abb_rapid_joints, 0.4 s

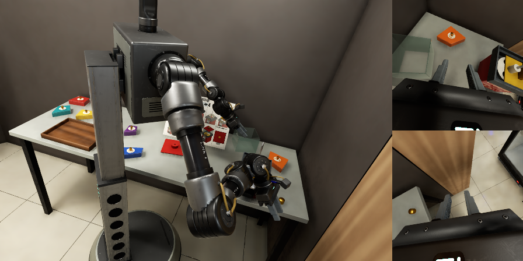R joints -5 51 -28 120 43 -92 55, 404 -510 192, 34 -52 -78, -84 -55 0, 32. L joints 67 18 -105 91 -13 -41 -81, 607 -13 196, 62 -44 -64, -54 -84 5, 44. Torso joints 910. Base. Camera -173 -840 841, 42 74 -52, 90 -42 13
T_ROB_R: MoveAbsJ [-5.2,50.9,-28.2,120.5,43.4,-92.5,54.8], vmax, fine, tool0;
T_ROB_R: g_MoveTo 31.6;
T_ROB_L: MoveAbsJ [67.4,18.0,-105.2,90.8,-12.7,-41.1,-81.0], vmax, fine, tool0;
T_ROB_L: g_MoveTo 44.0;
Set_torso [909.7];
Set_base [0.0,0.0,0.0];

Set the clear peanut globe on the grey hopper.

T_ROB_R: MoveAbsJ [-5.2,50.9,-28.3,120.5,43.4,-92.5,54.9], vmax, fine, tool0;
T_ROB_L: MoveAbsJ [63.6,18.3,-108.0,78.1,0.2,-37.4,-86.7], vmax, fine, tool0;
